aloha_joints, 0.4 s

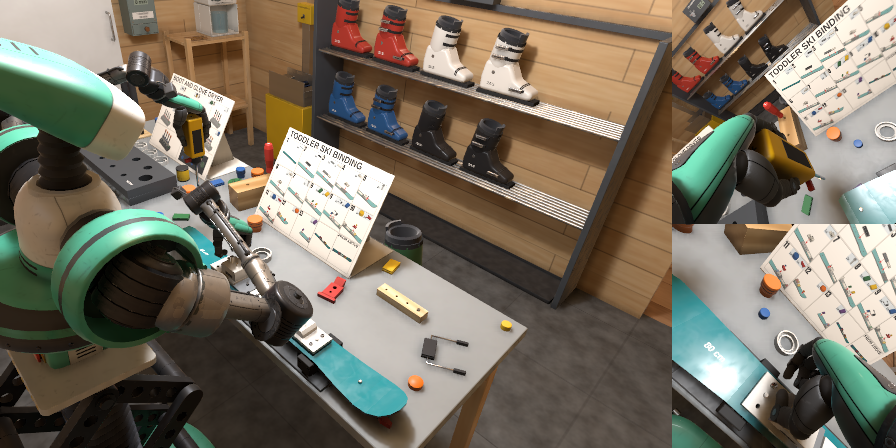R joints 56 11 -72 112 26 -102 68, 379 91 79, -14 -4 -99, 97 19 -15, 6, tips 17 32 106, 18 62 108, 6 43 73, -10 40 65, -22 40 58. L joints 116 86 -84 128 82 -82 42, 432 302 311, 0 1 -100, -100 1 0, 36, tips 14 -21 125, 21 -72 125, 5 -72 126, -12 -61 120, -28 -68 109. Torso joints 254. Base. Camera -129 -750 817, 61 57 -55, 70 -71 5
[2.026, 1.505, -1.470, 2.231, 1.425, -1.425, 0.725, 0.37, 0.014, -0.021, 0.125, 0.021, -0.072, 0.125, 0.005, -0.072, 0.126, -0.012, -0.061, 0.120, -0.028, -0.068, 0.109, 0.977, 0.188, -1.254, 1.949, 0.445, -1.783, 1.192, 0.06, 0.017, 0.032, 0.106, 0.018, 0.062, 0.108, 0.006, 0.043, 0.073, -0.010, 0.040, 0.065, -0.022, 0.040, 0.058, 0.254, 0.000, 0.000, 0.000]

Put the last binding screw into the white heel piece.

[2.029, 1.502, -1.467, 2.230, 1.427, -1.429, 0.727, 0.22, 0.018, -0.057, 0.113, 0.021, -0.049, 0.117, 0.005, -0.059, 0.122, -0.012, -0.062, 0.120, -0.028, -0.067, 0.109, 1.064, 0.239, -1.234, 1.993, 0.553, -1.806, 1.214, 0.06, 0.017, 0.032, 0.106, 0.018, 0.062, 0.108, 0.006, 0.043, 0.074, -0.010, 0.040, 0.065, -0.021, 0.039, 0.059, 0.254, 0.000, 0.000, 0.000]
